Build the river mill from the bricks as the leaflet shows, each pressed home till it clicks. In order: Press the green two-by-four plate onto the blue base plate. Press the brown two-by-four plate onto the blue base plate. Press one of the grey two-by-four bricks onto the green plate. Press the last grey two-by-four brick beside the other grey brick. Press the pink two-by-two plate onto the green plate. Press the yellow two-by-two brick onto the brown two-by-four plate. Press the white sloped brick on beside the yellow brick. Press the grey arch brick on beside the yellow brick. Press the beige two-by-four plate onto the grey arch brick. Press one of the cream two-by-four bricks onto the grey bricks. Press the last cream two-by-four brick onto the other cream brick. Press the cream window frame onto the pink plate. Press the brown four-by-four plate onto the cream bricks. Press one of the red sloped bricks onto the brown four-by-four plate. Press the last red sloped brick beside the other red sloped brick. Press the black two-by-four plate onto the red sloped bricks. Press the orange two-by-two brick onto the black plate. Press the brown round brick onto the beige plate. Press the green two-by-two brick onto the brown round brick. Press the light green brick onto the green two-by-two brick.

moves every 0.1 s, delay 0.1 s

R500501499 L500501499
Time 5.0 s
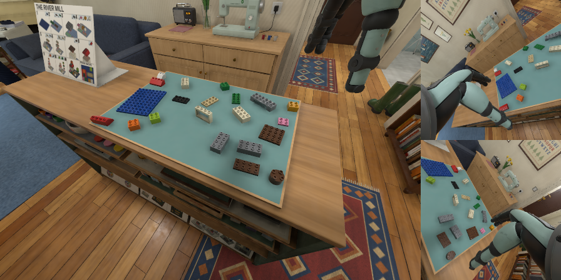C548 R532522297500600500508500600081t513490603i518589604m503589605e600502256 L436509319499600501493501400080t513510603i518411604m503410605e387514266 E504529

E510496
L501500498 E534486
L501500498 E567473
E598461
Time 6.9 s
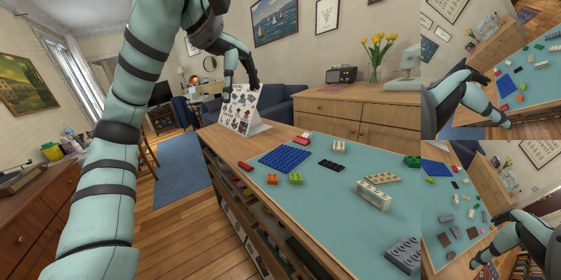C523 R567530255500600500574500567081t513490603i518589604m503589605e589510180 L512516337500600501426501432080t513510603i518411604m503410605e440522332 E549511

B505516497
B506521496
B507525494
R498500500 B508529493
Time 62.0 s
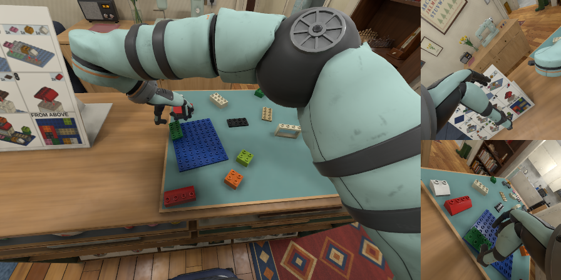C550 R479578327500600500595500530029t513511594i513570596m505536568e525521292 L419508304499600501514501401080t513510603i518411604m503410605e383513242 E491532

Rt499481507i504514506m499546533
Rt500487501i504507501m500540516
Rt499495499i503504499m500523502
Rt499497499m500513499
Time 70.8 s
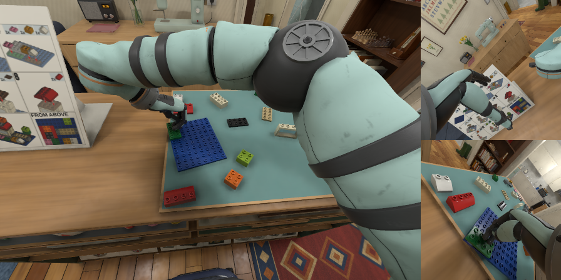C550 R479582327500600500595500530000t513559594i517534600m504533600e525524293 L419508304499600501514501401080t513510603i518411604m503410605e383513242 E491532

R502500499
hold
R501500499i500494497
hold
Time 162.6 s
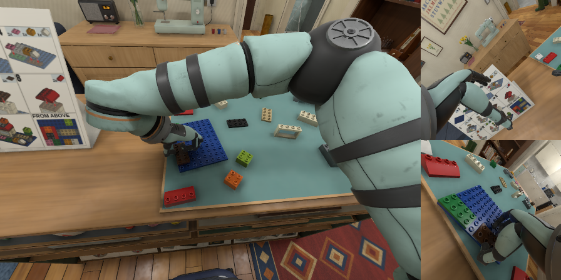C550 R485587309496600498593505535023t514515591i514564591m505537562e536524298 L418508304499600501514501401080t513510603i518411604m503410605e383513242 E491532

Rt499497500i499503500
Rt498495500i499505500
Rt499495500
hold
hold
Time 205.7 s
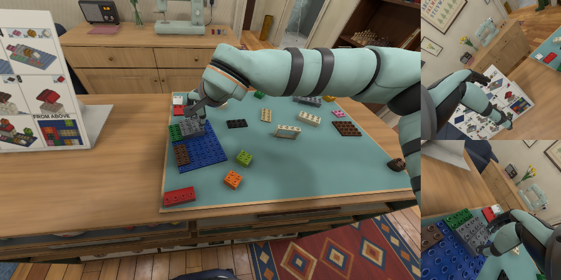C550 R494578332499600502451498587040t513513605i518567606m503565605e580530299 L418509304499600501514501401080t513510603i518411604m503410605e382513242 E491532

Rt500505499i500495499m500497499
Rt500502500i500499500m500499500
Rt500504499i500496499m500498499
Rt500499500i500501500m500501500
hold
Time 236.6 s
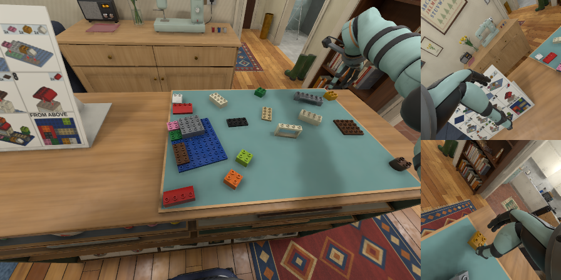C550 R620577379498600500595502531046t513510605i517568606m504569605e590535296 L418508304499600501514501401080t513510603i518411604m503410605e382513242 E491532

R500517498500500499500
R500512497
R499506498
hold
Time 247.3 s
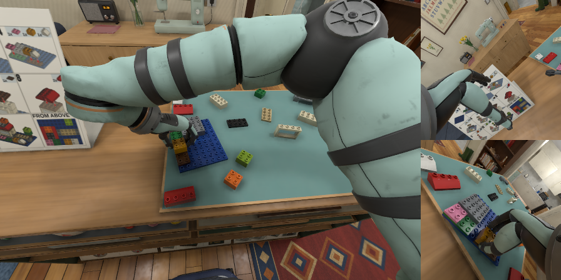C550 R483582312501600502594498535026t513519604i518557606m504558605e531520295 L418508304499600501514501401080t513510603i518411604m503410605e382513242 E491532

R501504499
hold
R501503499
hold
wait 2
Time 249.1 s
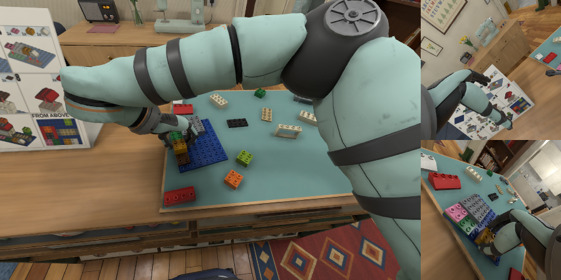C550 R483581312501600502593498536031t513517604i518561606m504560605e531519294 L419508304499600501514501401080t513510603i518411604m503410605e383513242 E491532

R502486499t500494500
R501486499
R501488499i500502499m500502500
R501492499
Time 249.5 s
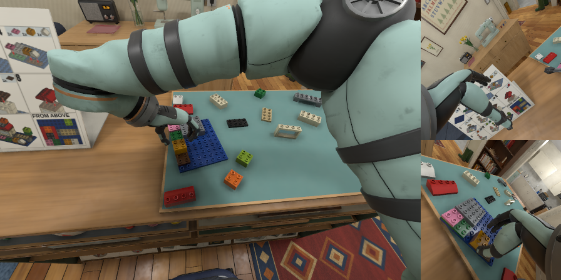C550 R483576312501600502593498536044t513511604i518568606m504567605e532516293 L419508304499600501514501401080t513510603i518411604m503410605e383513242 E491532

hold
hold
hold
R503495501500499500500
R506490503
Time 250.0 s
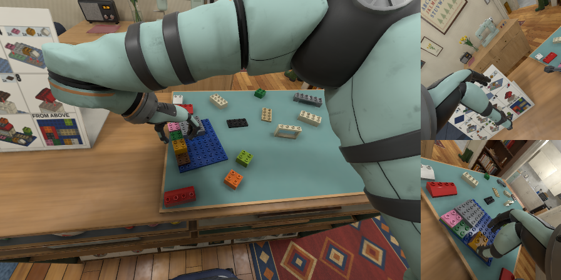C550 R483575312501600502593498536044t513511604i518568605m504567605e532515292 L419508304499600501514501401080t513510603i518411604m503410605e383513242 E491532

R511485505500497500500
R516481507500496500500e517492501
R525485513500494500500
R533492519500491500500
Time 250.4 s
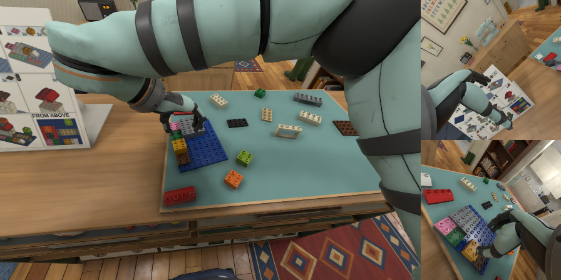C550 R487569314501600502592498539045t513511604i518568605m504567605e537510292 L419508304500600501514501401080t513510603i518411604m503410605e383513242 E491532

R538496522500490500500
R539498523500490500500
R539498522500490500500
R540499521500490500500
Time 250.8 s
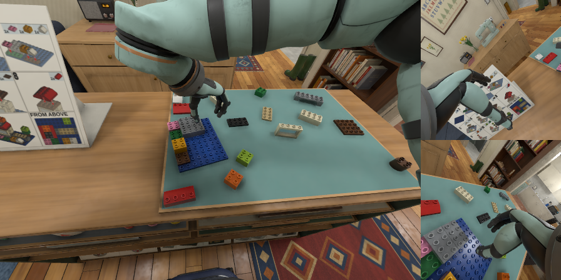C550 R502567323500600502585499552045t513511604i518568605m504567605e553508294 L419508304499600501514501401080t513510603i518411604m503410605e383513242 E491532

R540499522500490500500
R539500523500490500500
R539501522500490500500e537511498
R539500522500490499500
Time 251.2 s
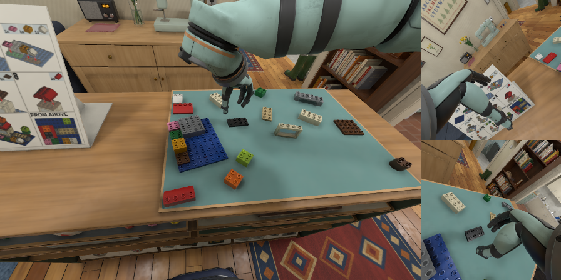C550 R520567334500600501576499565045t513511604i518568605m504567605e571509293 L418508304499600501514501401080t513510603i518411604m503410605e382513242 E491532

R539499522500489499500
R538498522500490500500
R537497522500490500500
R537497523500490500500
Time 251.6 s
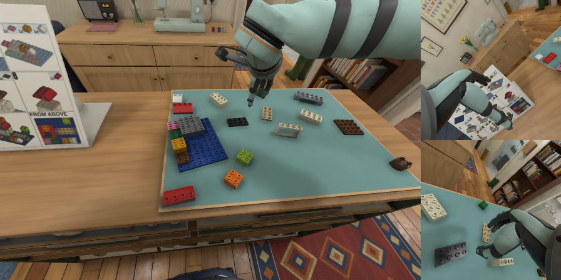C550 R536567344500600501565499576045t513511604i518568605m504567605e587513289 L418507304499600501514501401080t513510603i518411604m503410605e382513242 E491532

R537498524500490500500
R538498523500490500500
R538498522500489500500
R537498521501490500500
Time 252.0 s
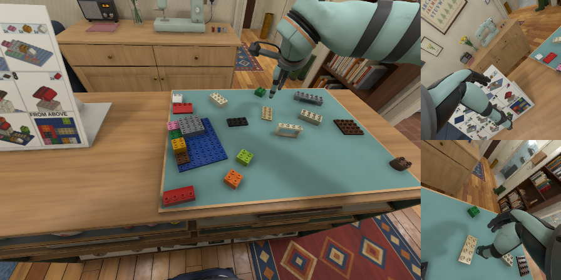C550 R553567354500600500552500586045t513511604i518568605m504567605e598517285 L418507304499600501514501401080t513510603i518411604m503410605e382513242 E491532

R534498519501491501500
R530498516500492500500
R526498513500493500500
R522498511501494500500
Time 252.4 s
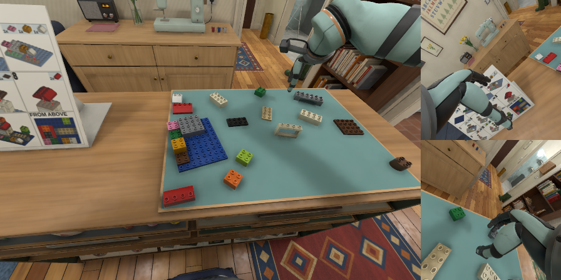C550 R568567363500600499539501592045t513511604i518568605m504567605e605521282 L418507304499600501514501401080t513510603i518411604m503410605e382513242 E491532

R517499509501496500500
R512499506501497500500
R508499503500498500500
R504499501500499500500
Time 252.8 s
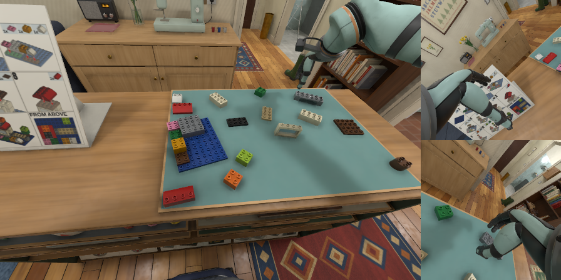C550 R576567368500600500532500595045t513511604i518568605m504567605e607523280 L418507304499600501514501401080t513510603i518411604m503410605e382513242 E491532

hold
hold
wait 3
R499498498
hold
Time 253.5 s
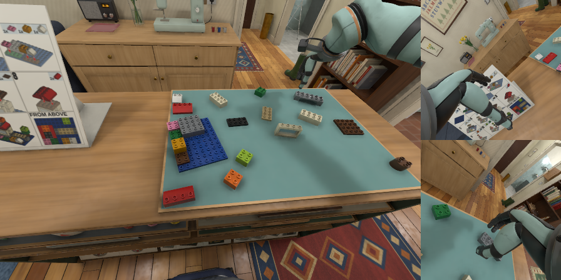C550 R577567368500600500531501595045t513511604i518568605m504567605e607523280 L418507304499600501514501401080t513510603i518411604m503410605e382513242 E491532

hold
hold
B503498496
B512492486
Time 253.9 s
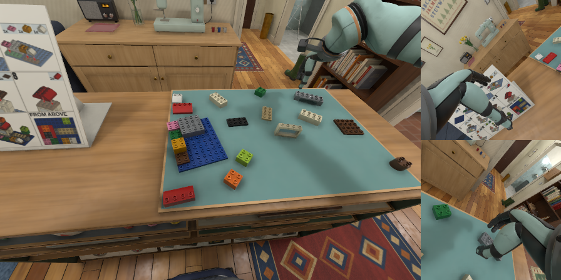C550 R577567368500600500531500595045t513511604i518568605m504567605e607523281 L418507304499600501514501401080t513510603i518411604m503410605e382513242 E491532

B522485476
B524484474
B516489482
hold
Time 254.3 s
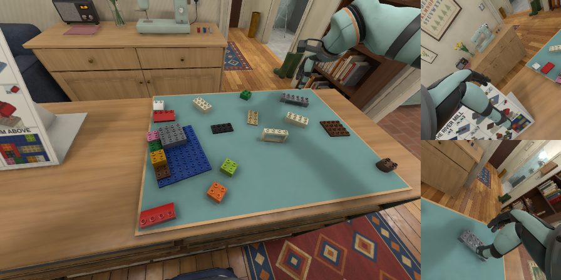C551 R577568368499600499531501595045t513511604i518568605m504567605e605523279 L419508304499600500514500401080t513510603i518411604m503410605e381512239 E491532

hold
hold
hold
hold
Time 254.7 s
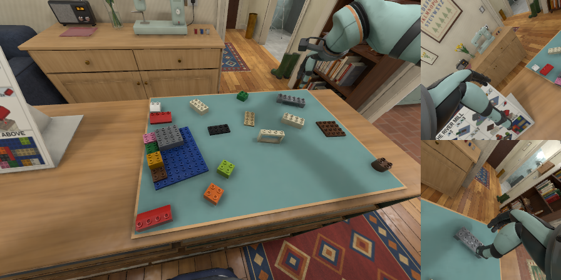C550 R577566368500600500531500595045t513511604i518568605m504567605e608523282 L418507303500600501514502401080t513510603i518411604m503410605e383513243 E491532

hold
hold
hold
hold
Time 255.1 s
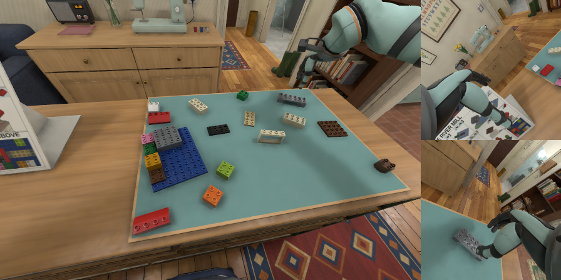C551 R577567368500600499531501595045t513511604i518568605m504567605e607523280 L419507304499600500514500401080t513510603i518411604m503410605e382512241 E491532

hold
L502502503500498500500t500495501i500505501m500506500
L505505505500496500500t500489501i500511501m500511500
L508509506500493500500i500512501m500512500
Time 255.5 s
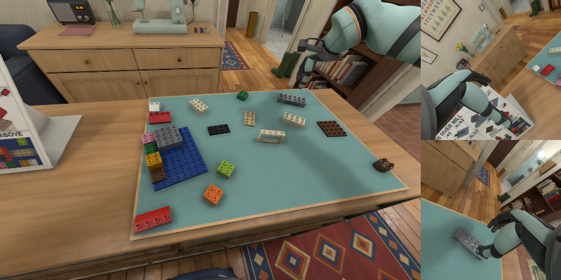C550 R577567368500600500531501595045t513511604i518568605m504567605e607523280 L419508304499600501516501401080t513508604i518414605m503413605e382513242 E491532

L512513508500490500500t500487500i500512500m500512500
L515516513500488500500i500506500
L518519516500486500500t500491500i500505500m500503500
L520521517500484500500t500498500i500501500m500502500
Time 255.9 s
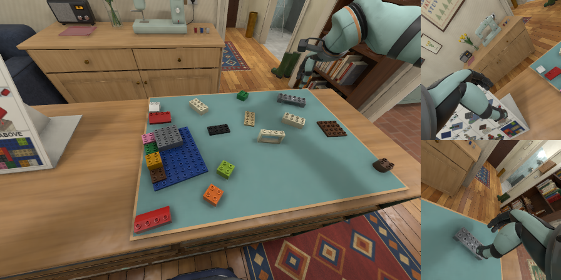C550 R577567368500600500531500595045t513511604i518568605m504567605e607523281 L425515310499600500531500405055t513494604i518427606m504426605e385512246 E491532

L520522517501483500500t500496500i500501500
L520521518501483500500t501486499i500508500m500506500
L521521518501484500500t500499500i500501500m500502500
L521521517501484500500t500496500i500503500m500502500
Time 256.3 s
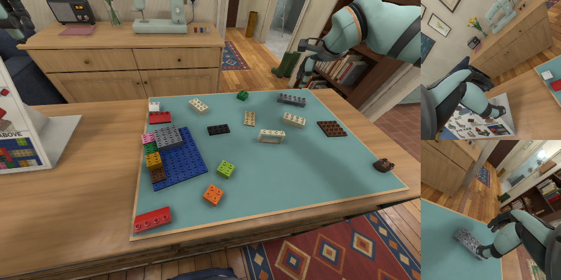C550 R577567368500600500531500595045t513511604i518568605m504567605e607523280 L434525318499600500555500416043t513486604i518431606m504430605e391509253 E491532

L520521517500483500500t499506500i500499500
L519521517500483500500
L517522517501484500500
L514522516501484500500t500502500
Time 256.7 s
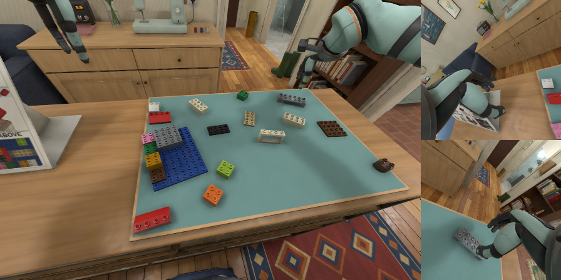C550 R577567368500600500531501595045t513511604i518568605m504567605e607523280 L442536326499600499574500433046t513490604i518431606m504430605e402506262 E491532

L511522516501483500500
L510522516501483500500e530499516
L510522516500484500500e532498515
L509521516501484500500
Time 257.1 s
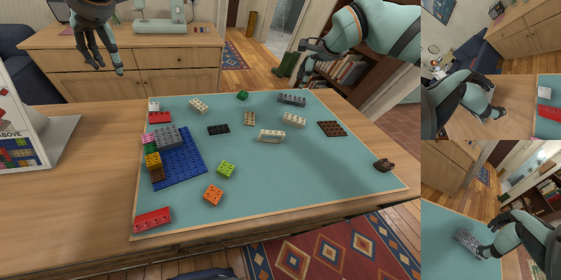C551 R577567368500600500531500595045t513511604i518568605m504567605e607523280 L447545333499600499588501452047t513491604i518431606m504430605e415505269 E491532

L508521516501483500500
L509524516501483499500
L509523517501484500500e537514516
L509521517501484500500
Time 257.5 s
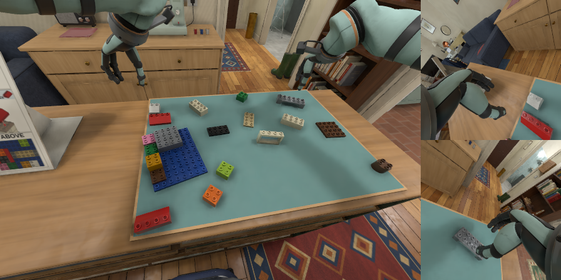C550 R576568369500600500531500595045t513511604i518568605m504567605e607524281 L451556342499600499597501476047t513491604i518431606m504430605e428509277 E491532

L509519515501485500500
L507522513501487500500
L505524512501488500500
L503523508501491500500
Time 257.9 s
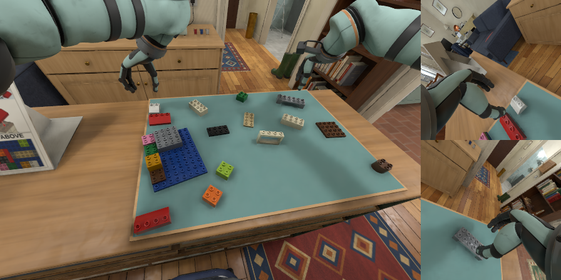C550 R576568368500600500531500595045t513511604i518568605m504567605e607523281 L456568350499600499600501502047t513491604i518431606m504430605e443518283 E491532

L502521504501495500500
L500516501
L499511499500499500500
L499505498
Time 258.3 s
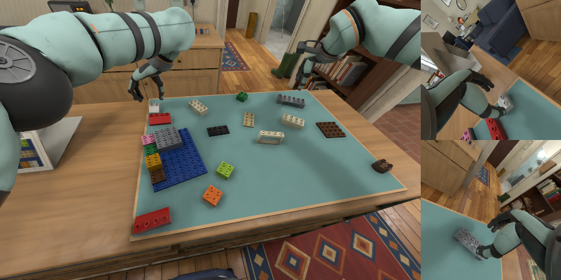C550 R576568368500600500531501595045t513511604i518568605m504567605e607523280 L457577353499600499600501509047t513491604i518431606m504430605e450527286 E491532

hold
hold
L499499497
hold
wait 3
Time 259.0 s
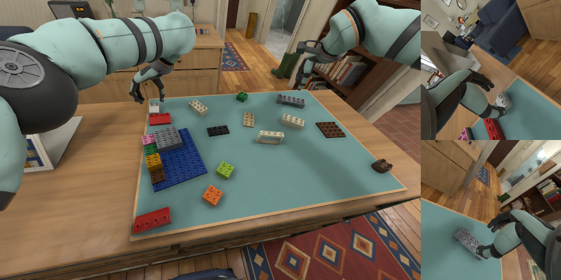C550 R576568368500600500531501595045t513511604i518568605m504567605e607523280 L457578353499600499600501509047t513491604i518431606m504430605e450529286 E491532

L498498497
L498497496
L498497495
hold
hold
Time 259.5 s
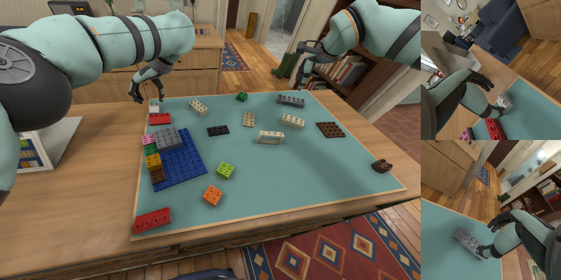C550 R576568368500600500531501595045t513511604i518568605m504567605e607523280 L457578352499600499600501509047t513491604i518431606m504430605e449528286 E491532

hold
L500503498500501500500
L501508498500502500500
L501510498
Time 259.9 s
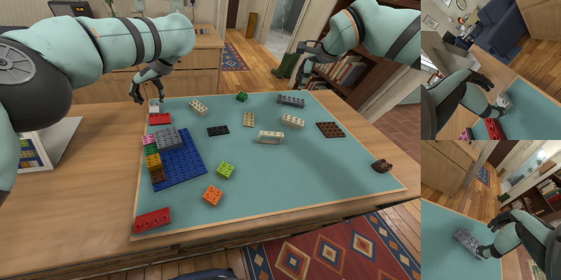C550 R576568368500600500531501595045t513511604i518568605m504567605e607523280 L457578352499600499600501509047t513491604i518431606m504430605e449528286 E491532

L500510497
L499509497
L498508497
L498504498
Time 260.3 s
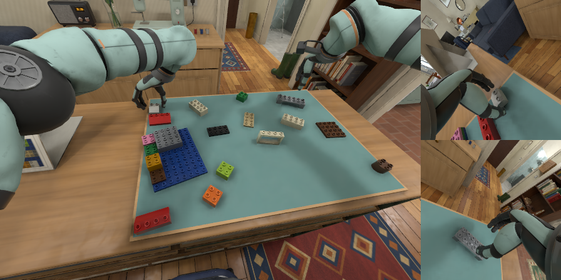C550 R576568368500600500531501595045t513511604i518568605m504567605e607523280 L457584352499600499600501508047t513491604i518431606m504430605e449530286 E491532

L499501498
hold
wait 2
Lt500494500i500505500m500506500
Lt500488500i500511500m500511500
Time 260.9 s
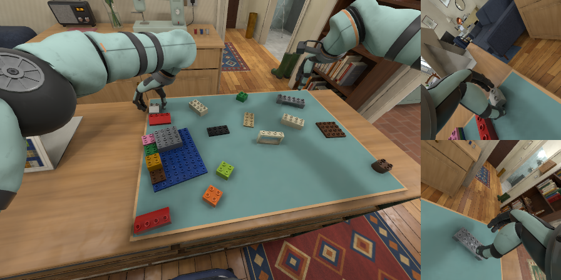C550 R576568368500600500531501595045t513511604i518568605m504567605e607523280 L457585352499600499600501508047t513491604i518431606m504430605e448531287 E491532

Lt500488500i500512500m500512500
Lt500489500m500512500
Lt500502500i500502500m500505500
Lt500497499i500504499m500501499
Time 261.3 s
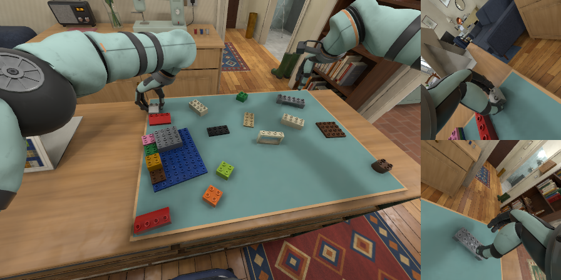C550 R576568368500600500531501595045t513511604i518568605m504567605e607523280 L457585352499600499600501508029t513482605i518440606m504440606e448531287 E491532

Lt501491498i500507498m500501498
Lt501484496i500509497m500502498
hold
Li499509498m500504499
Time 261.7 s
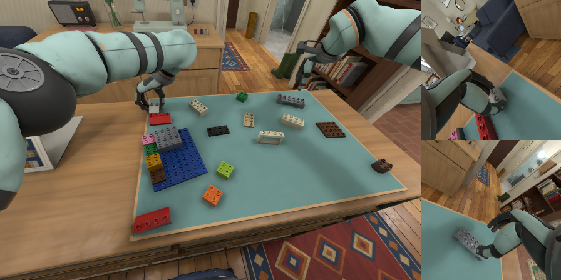C550 R576568368500600500531501595045t513511604i518568605m504567605e607523280 L457585352499600499600501508027t512482604i518442605m504441605e448531287 E491532

Li499510498m500505499
hold
hold
L499494498
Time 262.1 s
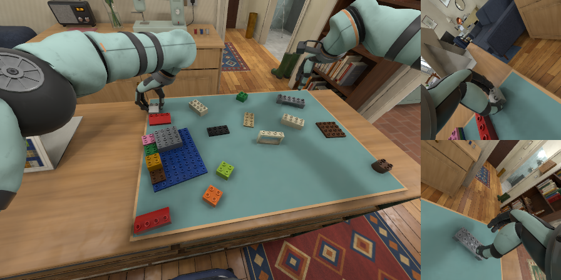C550 R576568368500600500531501595045t513511604i518568605m504567605e607523280 L457585352499600499600501508027t512481604i518442606m503441605e448531287 E491532

L499488497
L498482497
L498476497500501500500
L500469494
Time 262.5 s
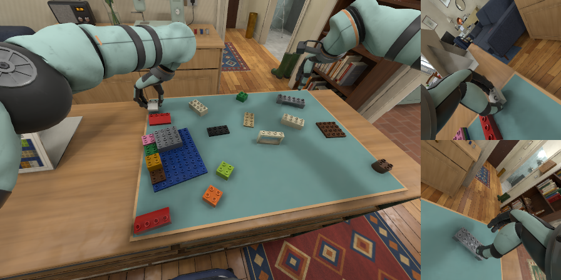C550 R576568368500600500531501595045t513511604i518568605m504567605e607523280 L457581352499600499600501508027t512481604i518442606m503441605e448528286 E491532

L500465491
L500467490
L500471490
L499475492
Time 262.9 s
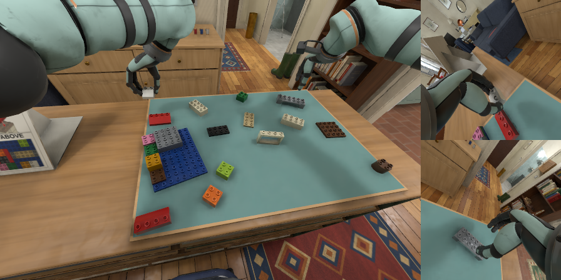C550 R576568368500600500531501595045t513511604i518568605m504567605e607523281 L457567350499600499600501507027t512481604i518442606m503441605e448521284 E491532

L499479494
L500485495
L500489496
L499494497
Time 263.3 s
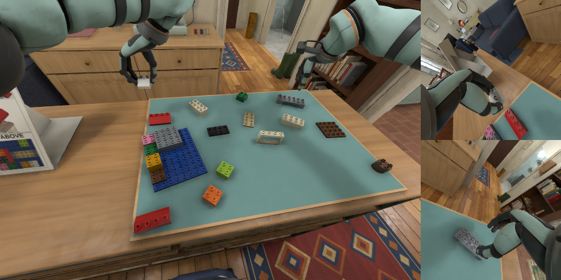C550 R576568368500600500531501595045t513511604i518568605m504567605e607523281 L458559348499600499600501507027t512481604i518442606m503441605e448516281 E491532

hold
hold
B499498501
B495492505
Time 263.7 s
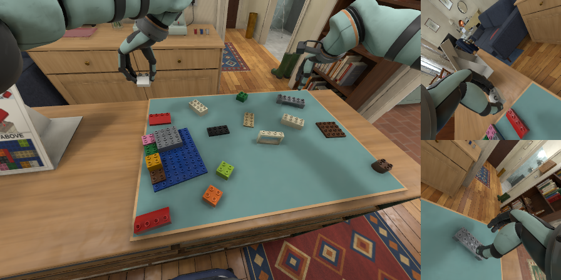C550 R576568368500600500531501595045t513511604i518568605m504567605e607523281 L458557347499600499600501507027t512481604i518442606m503441605e449515281 E491532

L500498497 B488483511
L502496496501500500500 B482474516
B477466521
L503497496 B473459525
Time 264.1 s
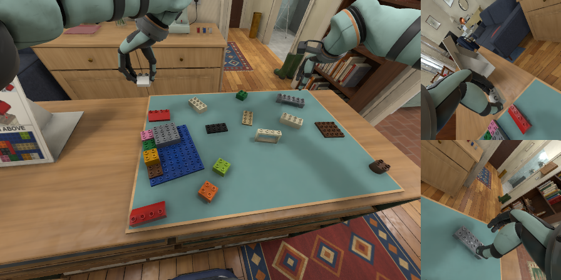C550 R577568368500600499531501595045t513511604i518568605m504567605e608523279 L458557347499600499600501507027t512481604i518442606m503441605e449514280 E491532

B469453529
B466449531
B465447533
B465444535
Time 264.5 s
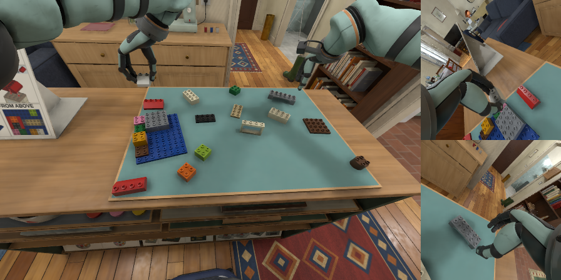C550 R577568368500600499531501595045t513511604i518568605m504567605e607524280 L458557347499600499600501507027t512481604i518442606m503441605e449515281 E491532

B464444534
B464446531
B467450529
B471456527
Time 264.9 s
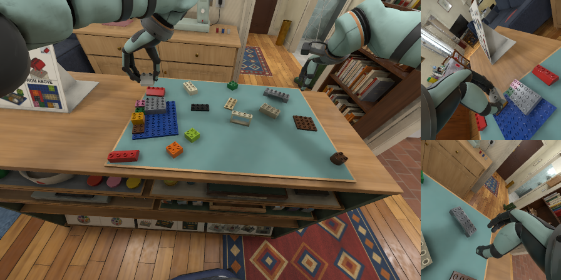C550 R580567369500600500531500595045t513511604i518568605m504567605e613525282 L462557348500600500600500506027t512481604i518442606m503441605e456516283 E491532

B476464524
B481471519
B485479514
B491488508
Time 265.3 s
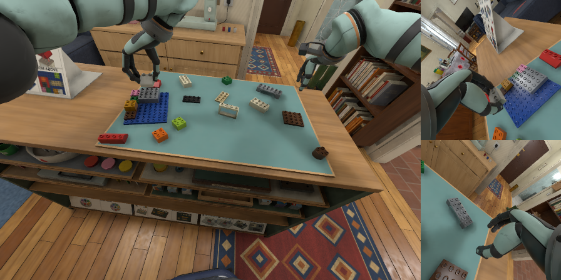C550 R579568369500600500531500595045t513511604i518568605m504567605e611525281 L461558348500600500600500507027t512481604i518442606m503441605e455517282 E491532

hold
hold
hold
hold
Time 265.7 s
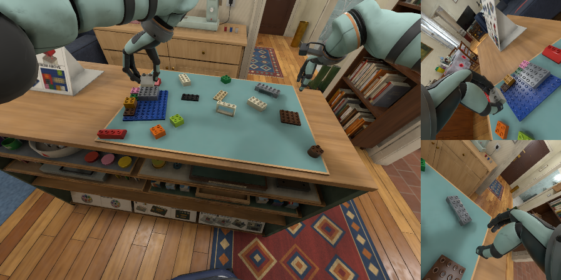C550 R579568369500600500531500595045t513511604i518568605m504567605e611525281 L461558348499600500600501507027t512481604i518442606m503441605e455517282 E491532

hold
hold
hold
hold
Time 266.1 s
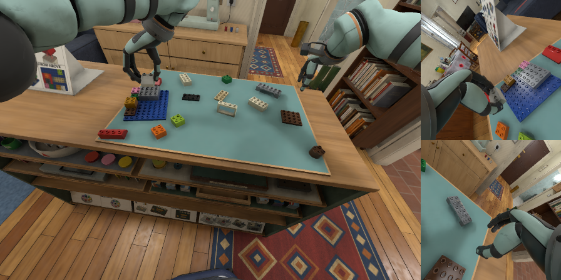C550 R580568369500600500531500595045t513511604i518568605m504567605e612525281 L461557348499600499600501506027t512481604i518442606m503441605e455516282 E491532

hold
hold
L498502499
L492505499500499500500
